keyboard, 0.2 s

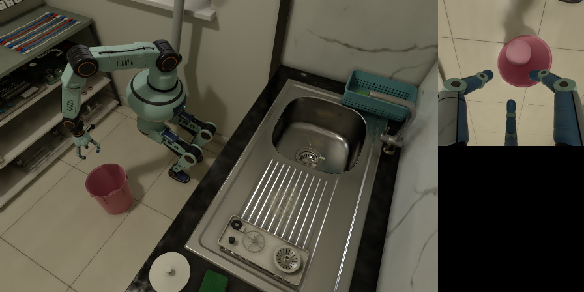R -732 1242 1001, 0 100 0, 60 0 -80, 69, tips 0 -43 147, 37 21 146, -37 22 146. Base. Camera 1714, -1 77 64, 100 1 0

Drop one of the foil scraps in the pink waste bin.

> r24
